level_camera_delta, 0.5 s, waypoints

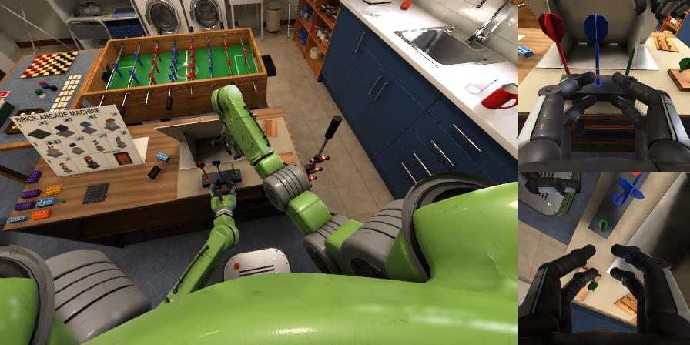R -95 596 435, -1 100 -2, -69 1 72, 20, tips 19 -18 147, 18 18 146, -18 17 146, -18 -17 146. L -154 675 324, -17 35 92, 98 0 19, 20, tips 18 18 146, 18 -18 147, -18 -18 147, -18 18 147. Base. Camera 1546, 0 87 49, 100 0 0

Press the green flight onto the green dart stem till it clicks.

R644565555502551499501t500499500i500500500m500501500r500500500 L500499500500500500499t500500500i500500500m500500500r500500499 B500500500
